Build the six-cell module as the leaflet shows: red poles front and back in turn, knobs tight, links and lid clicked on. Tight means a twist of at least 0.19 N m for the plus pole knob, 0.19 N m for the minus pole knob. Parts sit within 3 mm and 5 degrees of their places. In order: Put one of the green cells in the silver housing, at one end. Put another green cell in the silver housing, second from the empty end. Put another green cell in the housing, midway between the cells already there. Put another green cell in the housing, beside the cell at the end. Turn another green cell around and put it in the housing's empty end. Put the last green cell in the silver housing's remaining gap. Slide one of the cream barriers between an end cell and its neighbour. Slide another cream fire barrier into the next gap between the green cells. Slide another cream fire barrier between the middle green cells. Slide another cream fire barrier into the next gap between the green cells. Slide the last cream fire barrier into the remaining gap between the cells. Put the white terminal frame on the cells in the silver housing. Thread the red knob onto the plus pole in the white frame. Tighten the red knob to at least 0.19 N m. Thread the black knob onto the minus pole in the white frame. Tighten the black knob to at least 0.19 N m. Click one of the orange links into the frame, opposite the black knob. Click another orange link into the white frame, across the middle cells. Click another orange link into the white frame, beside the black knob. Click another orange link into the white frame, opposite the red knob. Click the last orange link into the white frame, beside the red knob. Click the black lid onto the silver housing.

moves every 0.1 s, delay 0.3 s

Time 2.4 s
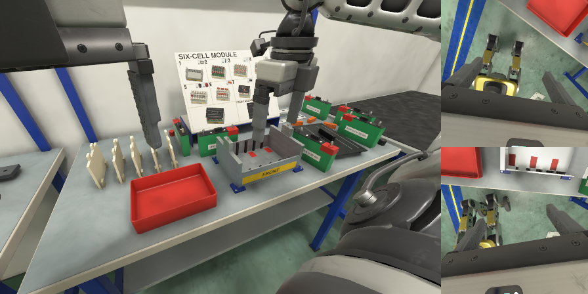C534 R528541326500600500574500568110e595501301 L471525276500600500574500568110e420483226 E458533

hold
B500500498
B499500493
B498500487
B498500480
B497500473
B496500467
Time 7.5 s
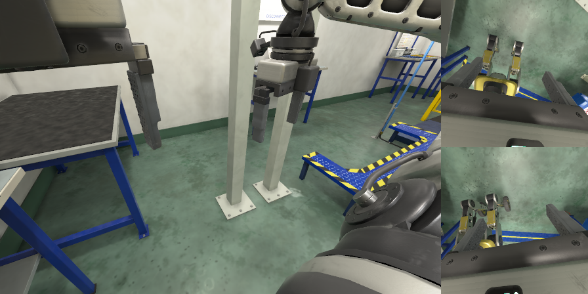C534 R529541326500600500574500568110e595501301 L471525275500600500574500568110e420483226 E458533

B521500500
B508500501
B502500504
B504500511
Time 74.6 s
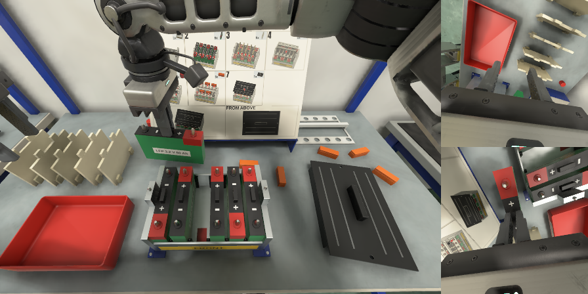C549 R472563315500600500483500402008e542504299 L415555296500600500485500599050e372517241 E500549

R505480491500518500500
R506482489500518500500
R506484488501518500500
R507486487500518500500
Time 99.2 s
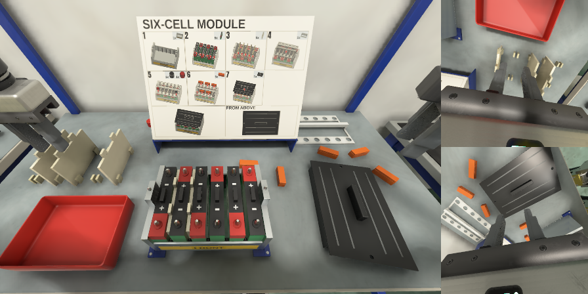C549 R581555297500600500456500410036e629517246 L413563304501600500400501499028e373517244 E500549

L463516514
L475519510
L487518505
L495512502
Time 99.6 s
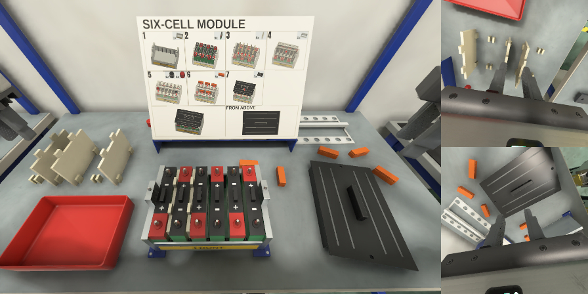C549 R581555297500600500456500410036e629517246 L392566312501600500400501499028e373519243 E500549

L499505501
L500501501
hold
hold
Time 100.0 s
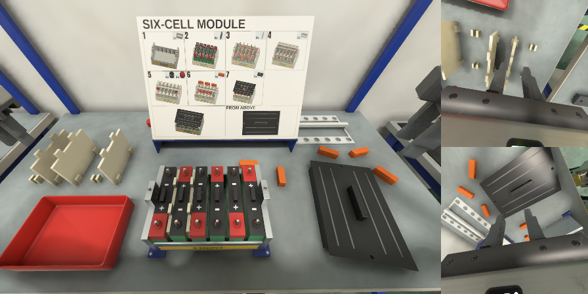C549 R581555297500600500456500410036e629517246 L387572313500600500400500499028e373520243 E500549

L504509500
L506518500
L505520500
L502518500
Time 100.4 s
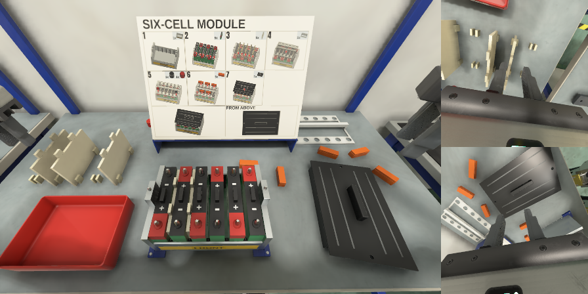C549 R581555297500600500456500410036e628517246 L388574314500600500400500498028e373520243 E500549

L501513500
L500508500
L500504500
L500503500
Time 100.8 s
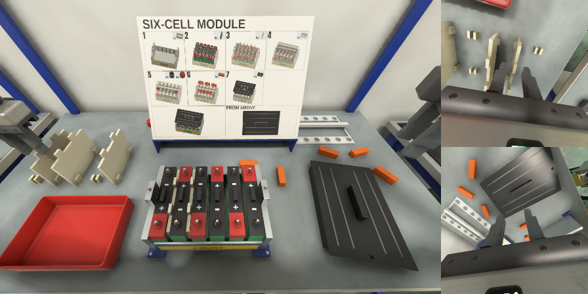C549 R581555297500600500456500410036e629517246 L389581314500600500400500498028e373521244 E500549

hold
hold
L500500500500500500472
hold
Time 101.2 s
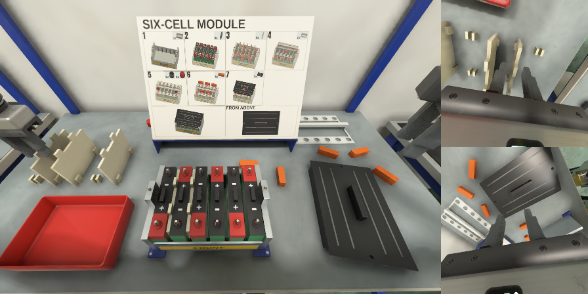C549 R581555297500600500456500410036e629517246 L389583314500600500400500498028e373522244 E500549

hold
hold
L501499500
L501492500
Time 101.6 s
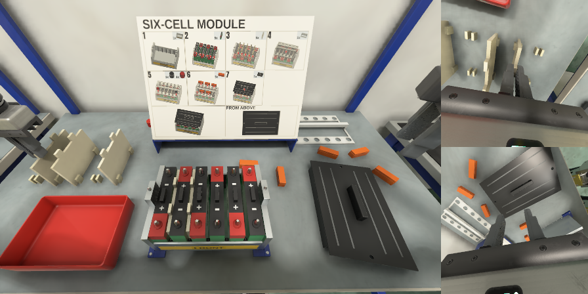C549 R581555297500600500456500410036e629517246 L389583314499600500400499498005e373522244 E500549

L501484501
L501478500
L501474499500500499500
L504467497
L508461495
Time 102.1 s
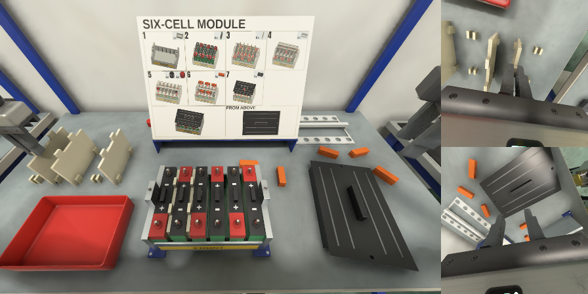C549 R581555297500600500456500410036e629517246 L389578314499600500400499498005e373521244 E500549

L516458490
L522458485
L529463481
L534469478
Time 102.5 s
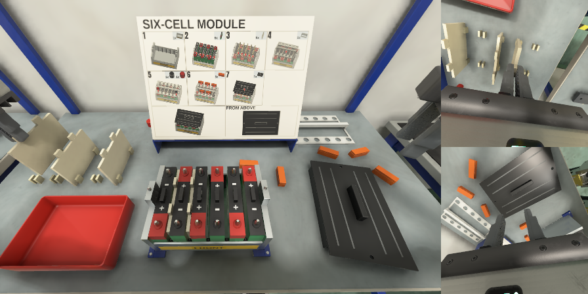C549 R581555297500600500456500410036e629517246 L392563312500600500400500498005e373519243 E500549

L538474475
L540479473
L542483474e503486503
L544486475
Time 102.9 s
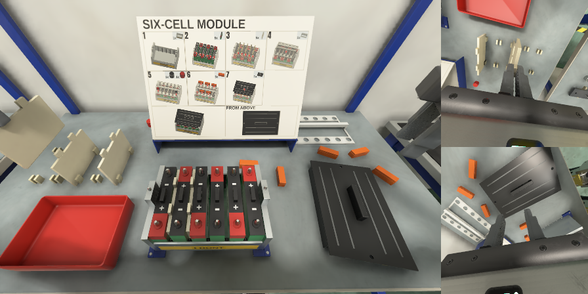C549 R581555297500600500456500410036e629517246 L405547303500600500400500498005e373516243 E500549

L546489476
L547491478
L549493481
L551496483e518469520
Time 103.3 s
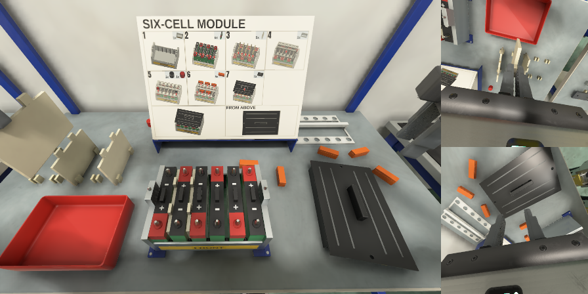C549 R581555297500600500456500410036e628517246 L421540293499600500400499499005e374511245 E500549

L552499486e523466522
L552501489e528466525
L552504492e534468527
L553506494e539471528
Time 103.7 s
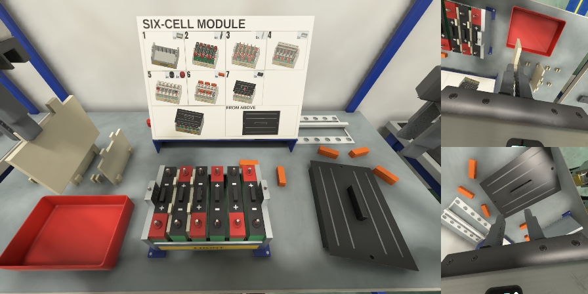C549 R581555297500600500456500410036e628516246 L445537284499600500400499499005e383495255 E500549

L554507496e543474528
L553509497e547477526
L552513497
L549517497
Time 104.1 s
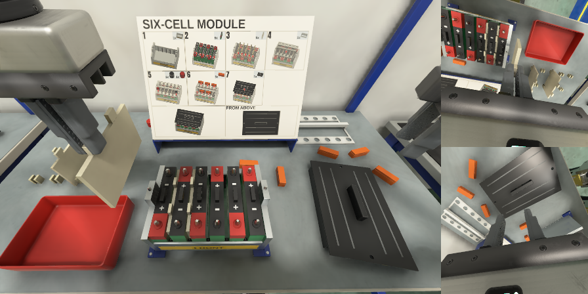C549 R581555297500600500456500410036e629517246 L465539280499600500400499499005e395485264 E500549

L539521498
L528523499
L515521500
L507516500
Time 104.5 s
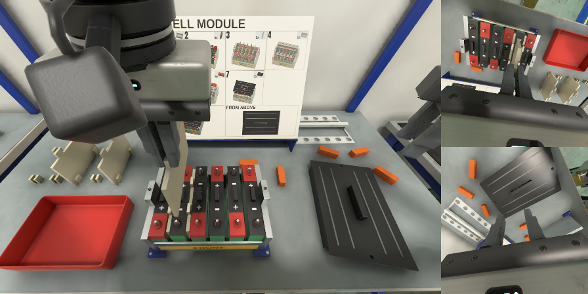C549 R581555297500600500456500410036e628517246 L489545279499600500400499499005e420476277 E500549

L502509500
hold
L500500500
hold
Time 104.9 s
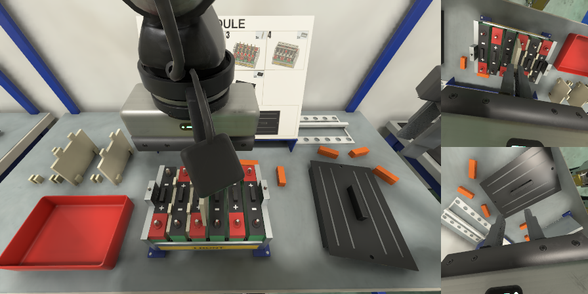C549 R581555297500600500456500410036e628517246 L495553279500600500400500499005e426477281 E500549

hold
L500504500
L500509500
L500512500
L500512500
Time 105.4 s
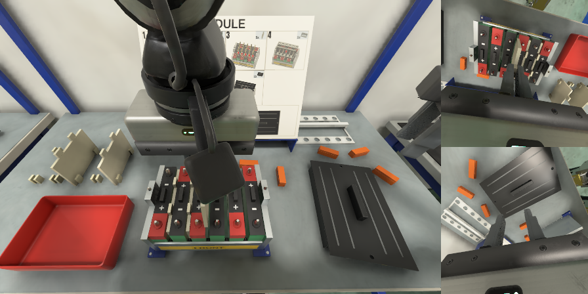C549 R581555297500600500456500410036e628517246 L495553279500600500400500498005e426478281 E500549

L500513500
L500514500
L500517500
L500521501
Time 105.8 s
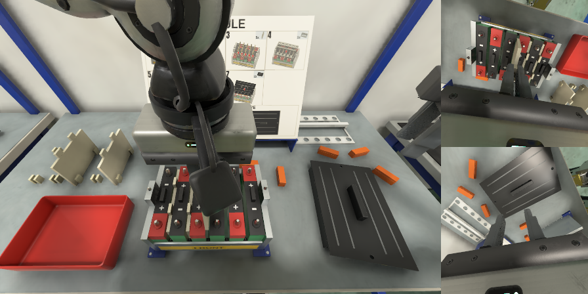C549 R581555297500600500456500410036e628517246 L495559279500600500400500499005e427479283 E500549

L500525500e511504506
L500526500
L500525500
L500523500
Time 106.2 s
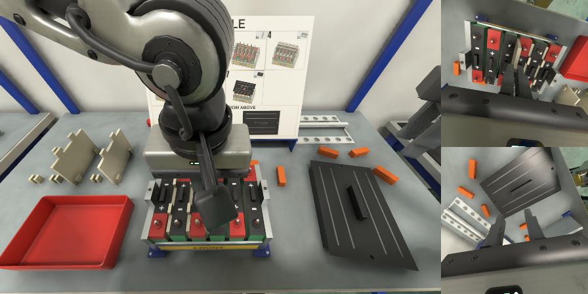C549 R581555297500600500456500410036e629517246 L495567279500600499400500498005e431481286 E500549

L500518500
L500512500
L500508500
L500506500
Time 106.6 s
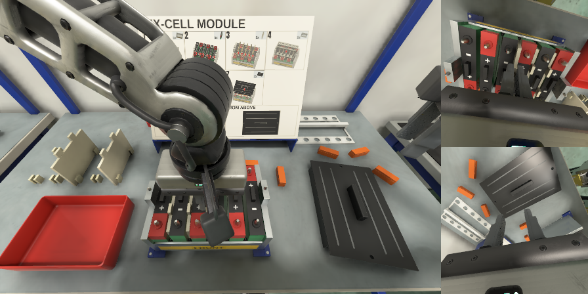C549 R581555297500600500456500410036e628517246 L495578279500600499400500499005e435485289 E500549

hold
hold
L500501500500500500513
hold
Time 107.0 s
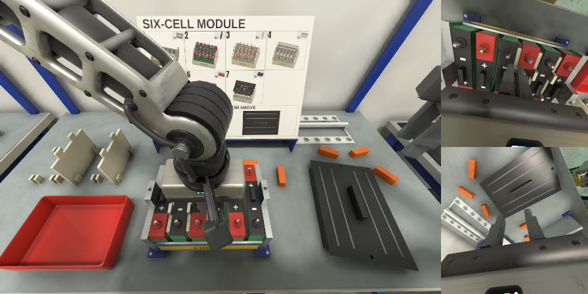C549 R581555297500600500456500410036e628517246 L495582279500600500400500499005e437486290 E500549

hold
hold
L500499500
L499493500
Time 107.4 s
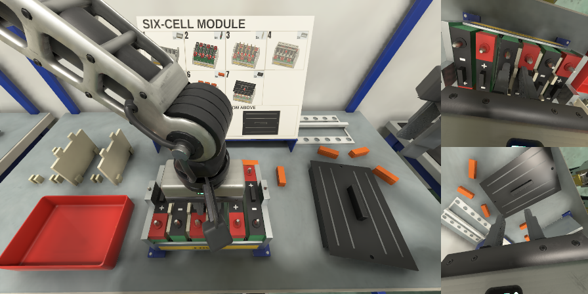C549 R581555297500600500456500410036e628517246 L495582279500600500400500499018e437486290 E500549

L499485500
L495476502
L488470505
L474473510
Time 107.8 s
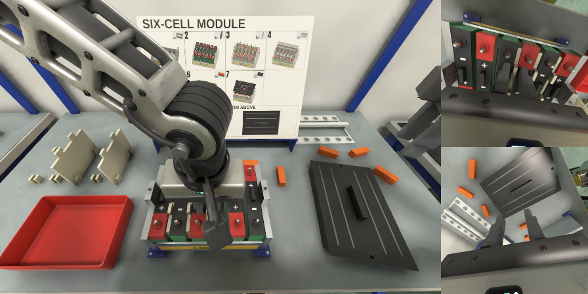C549 R581555297500600500456500410036e628517246 L495579279500600500400500498018e435484289 E500549

L461481514500500500510
L454489517
L452494518
L452497518e453514474
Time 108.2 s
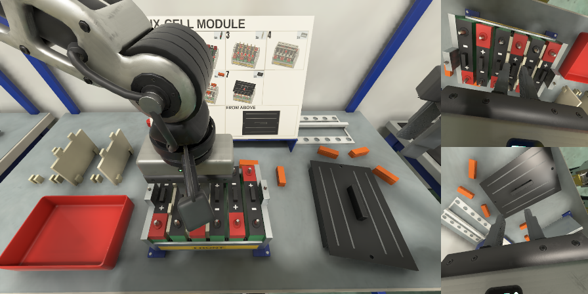C549 R581555297500600500456500410036e628517246 L486568282500600500400500499018e417483282 E500549

L451498518
L451498519
L451498519
L451498519
